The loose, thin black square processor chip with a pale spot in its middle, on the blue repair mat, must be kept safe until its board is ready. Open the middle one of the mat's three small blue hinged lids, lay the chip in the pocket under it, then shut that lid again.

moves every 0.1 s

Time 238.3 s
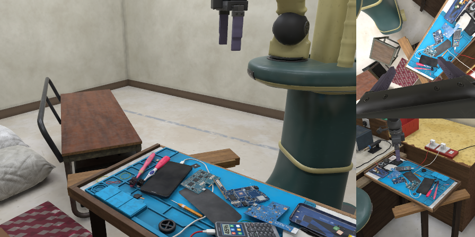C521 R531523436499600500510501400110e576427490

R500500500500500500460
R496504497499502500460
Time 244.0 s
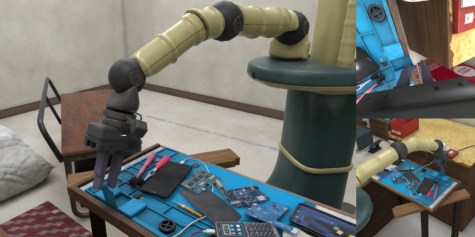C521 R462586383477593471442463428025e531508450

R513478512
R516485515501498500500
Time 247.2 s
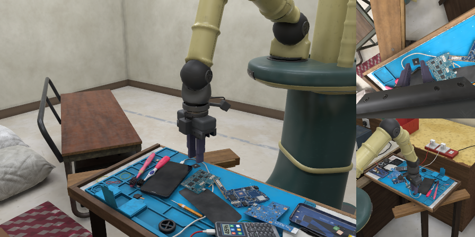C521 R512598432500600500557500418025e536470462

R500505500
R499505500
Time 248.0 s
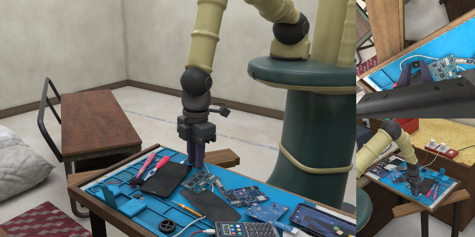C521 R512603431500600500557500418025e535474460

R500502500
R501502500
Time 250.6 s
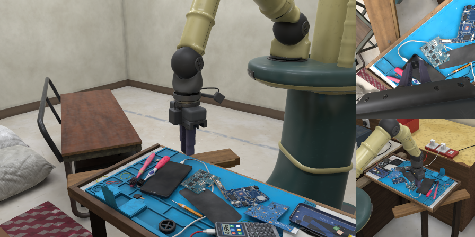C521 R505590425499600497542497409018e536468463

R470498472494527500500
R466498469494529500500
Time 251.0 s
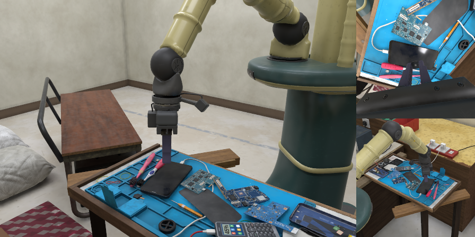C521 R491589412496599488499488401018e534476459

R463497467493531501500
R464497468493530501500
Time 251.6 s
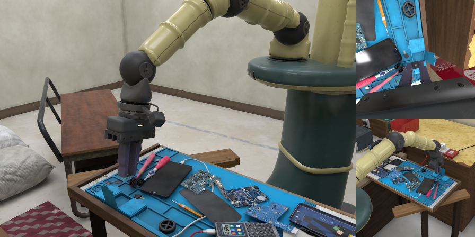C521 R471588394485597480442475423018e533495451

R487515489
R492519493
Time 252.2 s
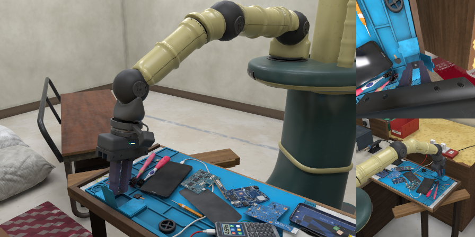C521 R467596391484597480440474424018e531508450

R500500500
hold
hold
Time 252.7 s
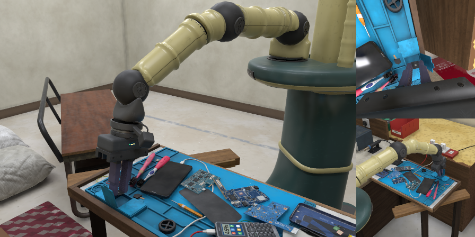C521 R467596391483597480439474425018e531509450

R501504500
R501505500
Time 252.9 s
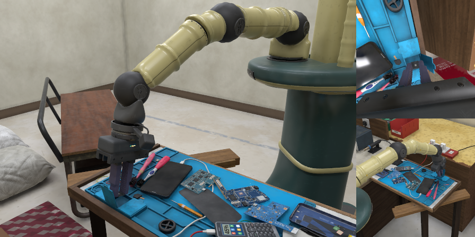C521 R467598391483597480439474425018e532509450

R500505500
R500505500
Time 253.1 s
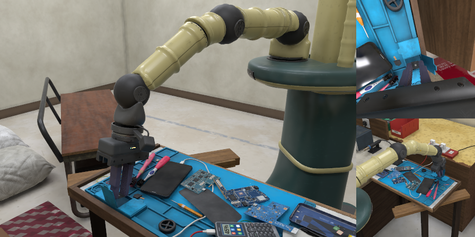C521 R467599390483597480439474425018e531510450

R500505500
R500505500
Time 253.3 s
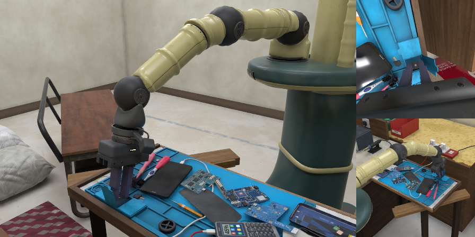C521 R467600390483597480439474425018e531511450

R500505500
R500504500
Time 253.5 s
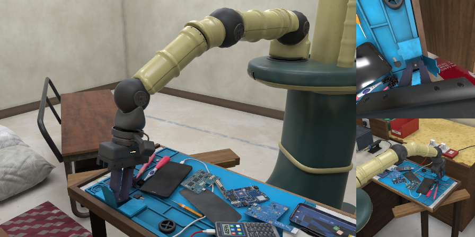C521 R467601390483597480439474425018e531512450

R500503500
R500502500
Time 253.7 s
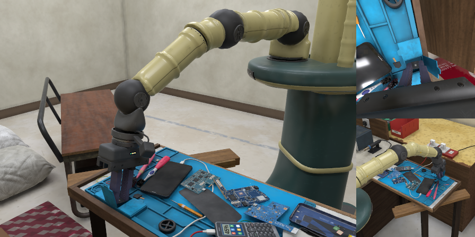C521 R467602390483597480439474425018e531513450

R500503501
R500503501
R500500500
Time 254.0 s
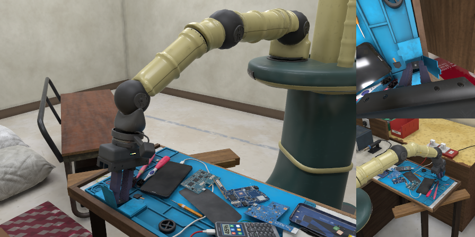C521 R467602390483597480439474425018e531513450

hold
hold
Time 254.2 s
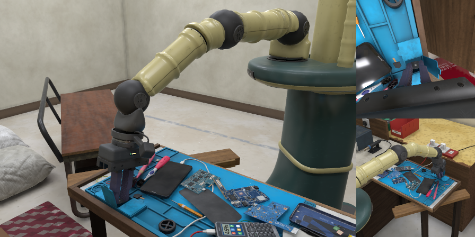C521 R467602390483597480439474425018e531513450

hold
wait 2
R500500500500500500515
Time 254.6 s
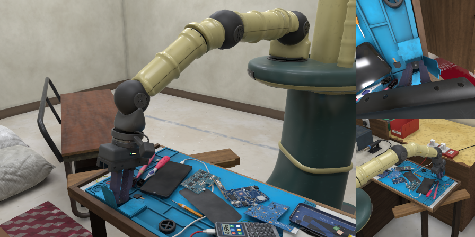C521 R467602390483597480439474425018e531513450

R500500501500500500504
R501500501
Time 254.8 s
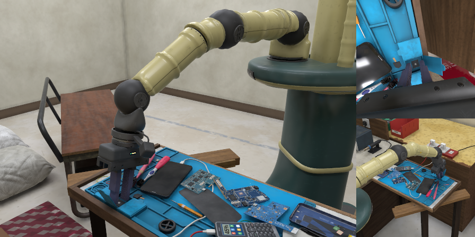C521 R467602390483597480439474425022e531513450

R501495501
R501488501
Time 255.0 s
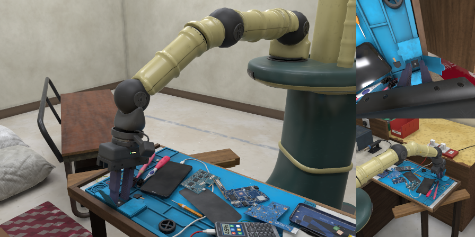C521 R467601391483597480439474425022e531512450

R502480502
R502476502
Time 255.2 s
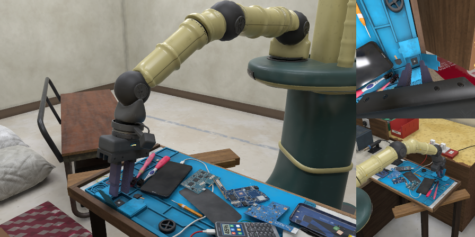C521 R467597391483597480439474425022e532508450

R502475501
R502476501
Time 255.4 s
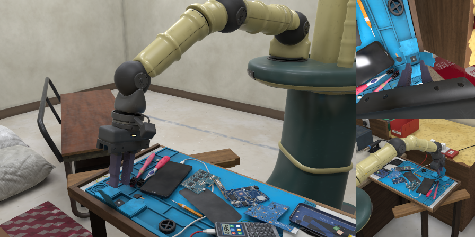C521 R468590391483597480439474425022e532503450

R501484501
hold
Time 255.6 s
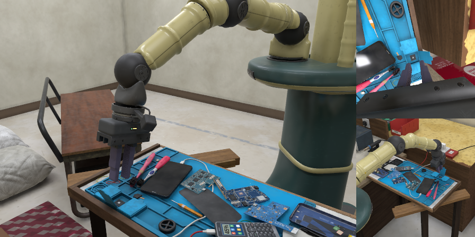C521 R468588391483597480439474425022e533500450

hold
R493495493498500501478
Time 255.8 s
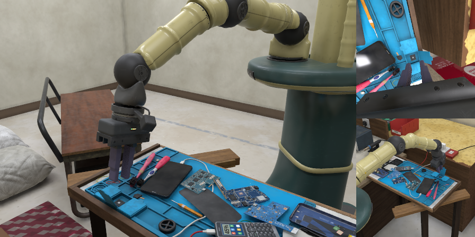C521 R468588391483597480439474425022e533500450

R487489485496500502500
R484490480494500505500
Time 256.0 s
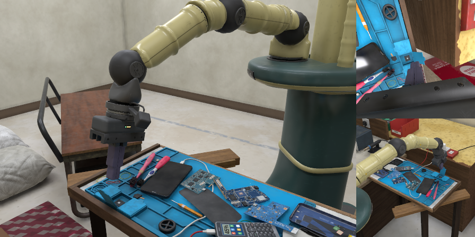C521 R464585387481595476440470426000e532503450

R482493478491500507500
R484498480490500508500
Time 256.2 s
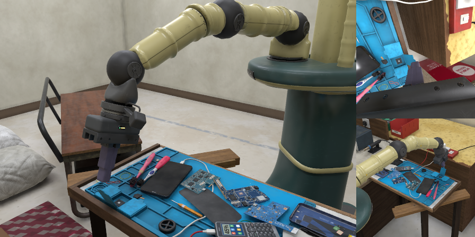C521 R461584382476592470442461428000e531507450

R486502484490500508500
R493509491
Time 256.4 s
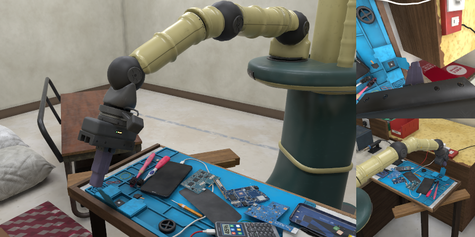C521 R459585380472589465444455431000e531508450

R499513500500500500500
R506510509505500496500
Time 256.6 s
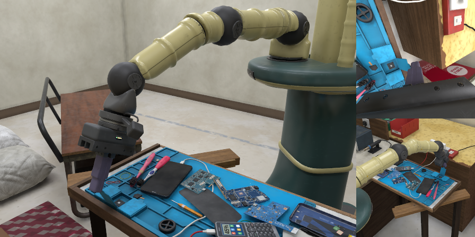C521 R458588379472589464444454431000e530511450

R513504516509500493500
R517504521511500492500
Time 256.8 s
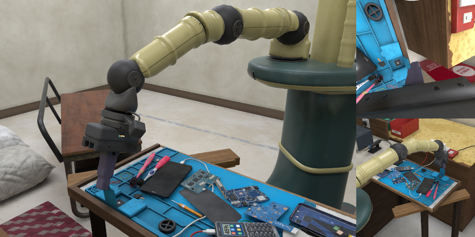C521 R462589384478593472441464427000e531510450

R517508521509500492500
R515512518506500495500
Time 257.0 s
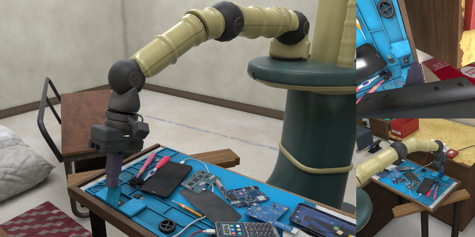C521 R464590387482596477440470426000e531508450

R513515515503500498500
R510516511
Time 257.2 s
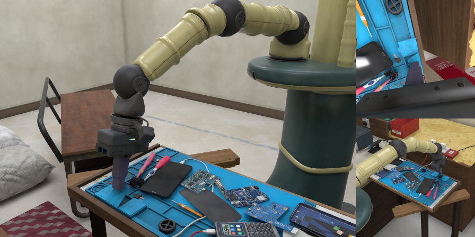C521 R468595391483596479439473425000e532505450

R507514507
R503510503
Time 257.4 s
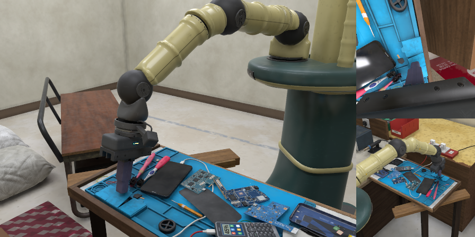C521 R469597392483596479439473425000e532504450

R501506501
R500504500
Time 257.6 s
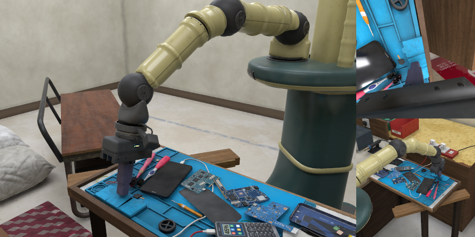C521 R469599392483596479439473425000e532505450

R500503500
R501503500
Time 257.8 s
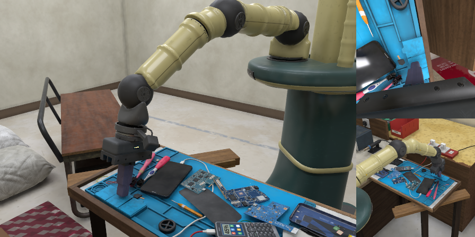C521 R469599392483596479439473425000e532506450

R501502500
R500502500
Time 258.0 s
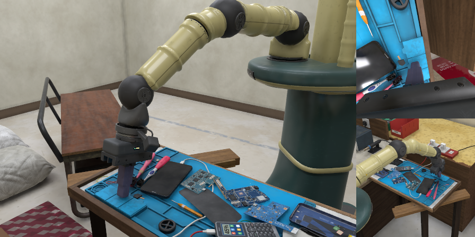C521 R469600392483596479439473425000e532506450

R500502500
hold
hold
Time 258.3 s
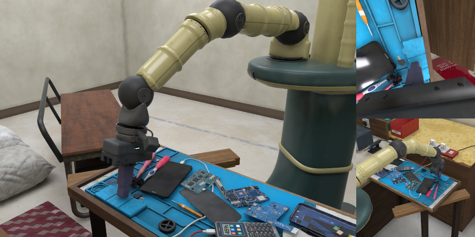C521 R469600392483596479439473425000e532506450

R500491500
R501480502500500499540
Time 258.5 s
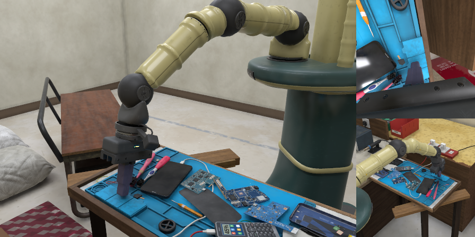C521 R469597392484596479439474425000e532505450

R506467507500500500540
R511460513500500500540
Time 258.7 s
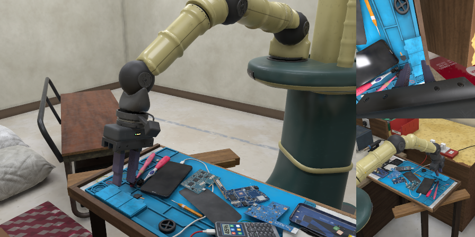C521 R470590395483596479439474425040e533498451

R515457517500499500540
R515461519
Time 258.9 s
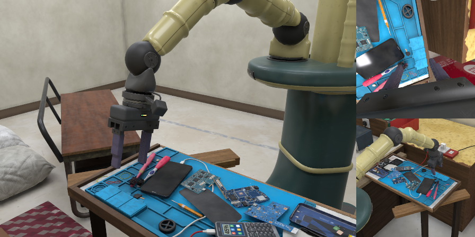C521 R473583397484596479440473425068e535486453

R512469515
R509479510
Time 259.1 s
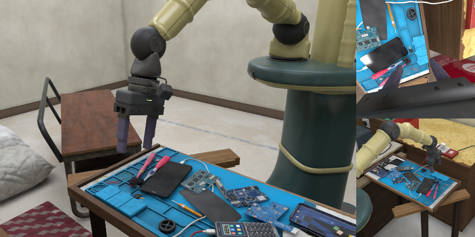C521 R476574401484596479440473425069e538477455

R504490505
R501497502
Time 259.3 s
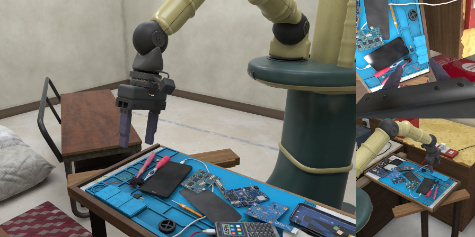C521 R477573402484596479440473425069e539474456

hold
hold
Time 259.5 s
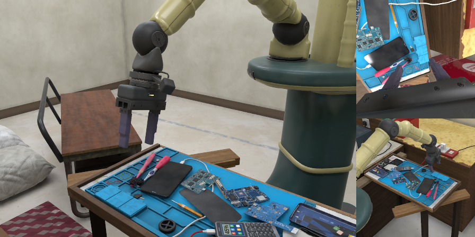C521 R477573402484596479440474425069e539474456

hold
hold
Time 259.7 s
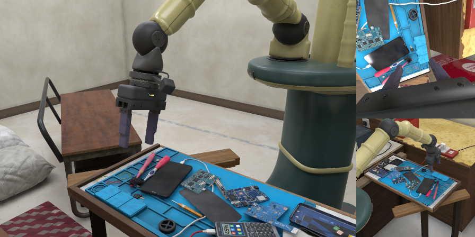C521 R477573402484596479440474425069e539474456

hold
hold
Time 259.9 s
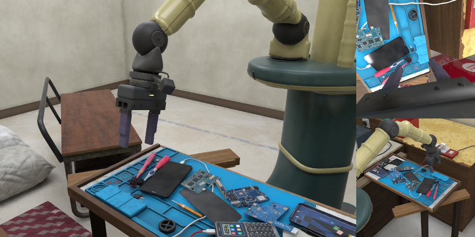C521 R477573402484596479440474425069e539474456

done
